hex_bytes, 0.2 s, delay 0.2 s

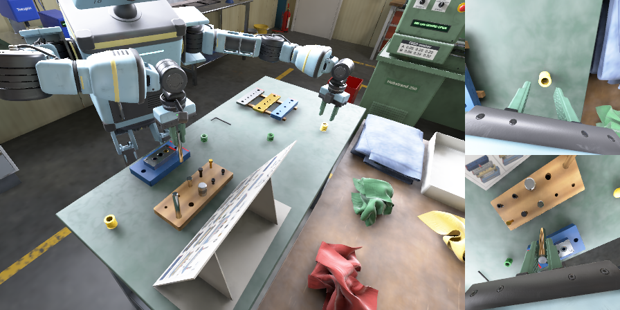R -148 489 610, 0 100 -1, -78 -1 -63, 15. L 446 582 937, 0 100 0, 64 0 -77, 46. Base. Camera 660, 3 67 74, 100 -4 0

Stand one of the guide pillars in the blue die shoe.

5ED7448398077FE7E6FFF800800800800800800960800800800
